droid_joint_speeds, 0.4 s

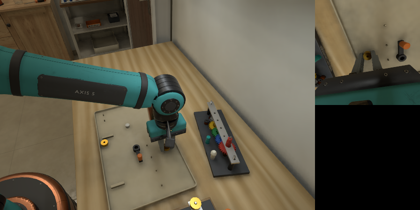R joints -2 11 100 0 68 -96, 751 21 823, 0 0 -100, -99 -13 0, 22. Camera 674 -363 1381, 10 72 -69, 98 -18 -4

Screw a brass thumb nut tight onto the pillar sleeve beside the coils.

[-0.07, 0.11, -0.38, 0.00, 0.28, -0.17, 1.00]
